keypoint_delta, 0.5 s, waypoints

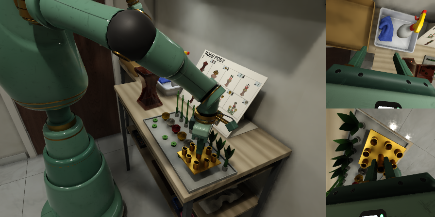R 133 485 517, -1 100 -1, -40 -1 -92, 19. L -119 231 1294, 34 93 16, 42 0 -91, 70. Base. Camera 1393, 1 53 84, 100 -1 0

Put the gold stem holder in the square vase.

R426381616481499484517500515 L500500500 B500500500
